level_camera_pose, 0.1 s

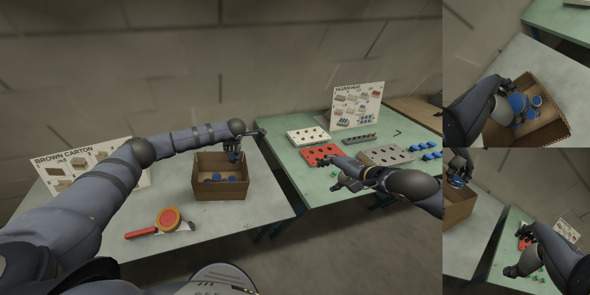R 383 470 296, -2 99 17, -11 -17 98, 76, tips 15 1 125, 21 92 125, 4 92 126, -13 93 122, -27 91 109. L 63 549 451, 1 97 -26, 2 -26 -97, 48, tips 16 -16 124, 22 -79 125, 4 -79 125, -13 -71 122, -28 -73 110. Base. Head 9 47. Camera 1571, 0 73 68, 100 0 0
R596617324498599517489483598076t500500500i500500500m500500500r500500500l500500500 L516637363501597474502474403048t500500500i500500500m500500500r500500500l500500500 B500500500 E500500

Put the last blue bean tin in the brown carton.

R596618324498599517489483598076r500499500l499503499 L516643363501597475502475403033t502471493i498518497m501513496
